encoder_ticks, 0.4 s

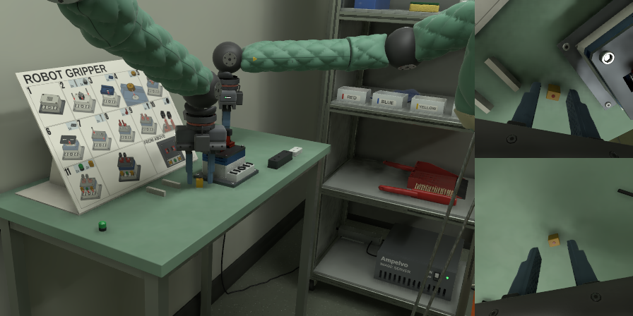R joints 65 13 -80 74 -115 87 3, 855 84 853, 0 0 -100, 83 -56 0, 36. L joints 83 59 -115 115 71 -63 33, 630 322 823, 0 0 -100, -47 -88 0, 35. Torso joints 776. Base. Camera -242 906 1224, 74 -59 -32, -61 -79 4
2791,2197,1142,2887,744,3037,2081,36,2992,2717,734,3353,2861,1328,2427,35,776,0,0,2048

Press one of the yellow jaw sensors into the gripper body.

2791,2197,1142,2887,744,3037,2081,36,2992,2717,735,3351,2862,1329,2425,0,776,0,0,2048
